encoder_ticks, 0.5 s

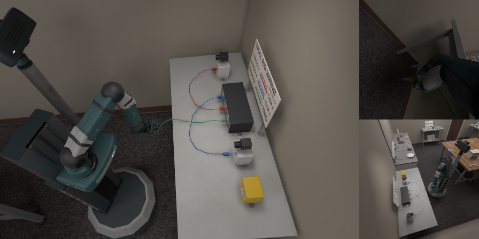R joints -67 55 125 -38 -35, 244 418 731, 36 -3 -93, -8 99 -6, 2, tips 16 35 124, 16 58 125, 6 45 63. Torso joints 644. Base. Camera 696 -214 2024, -22 50 -84, 95 31 -6
1284,2673,3467,1613,1648,2,16,35,124,16,58,125,6,45,63,644,0,0,2048

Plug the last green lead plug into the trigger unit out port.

1310,2361,3579,1870,1776,0,17,47,120,18,45,121,6,45,63,644,0,0,2048
